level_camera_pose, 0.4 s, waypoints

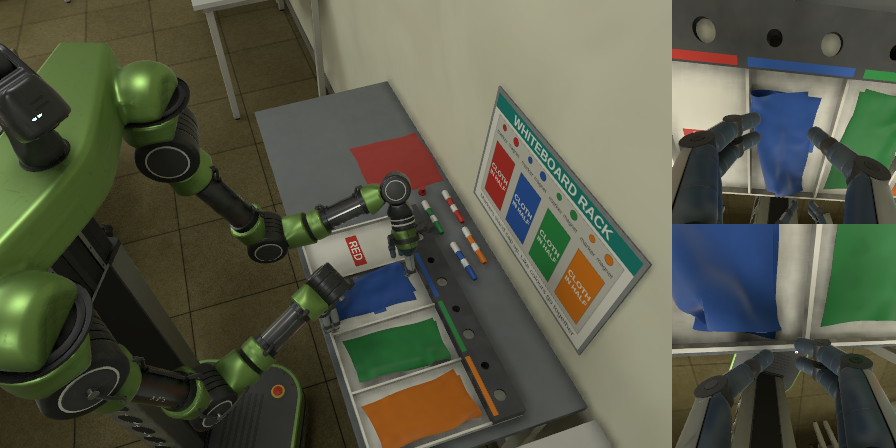R -90 1188 617, 4 99 -14, 40 -15 -91, 23, tips 0 -20 146, 12 20 146, -12 19 146. L 115 1125 749, 0 100 0, 29 0 -96, 51, tips 0 35 145, 12 -34 147, -12 -33 146. Base. Camera 1227, -4 78 62, 100 6 0
R477797404504599486540485409023t500500500i500500500m500500500 L529781437500600500529500404051t500500500i500500500m500500500 B500500500

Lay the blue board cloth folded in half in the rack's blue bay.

R476781408500600500530500404024 Lt500501500i500499500
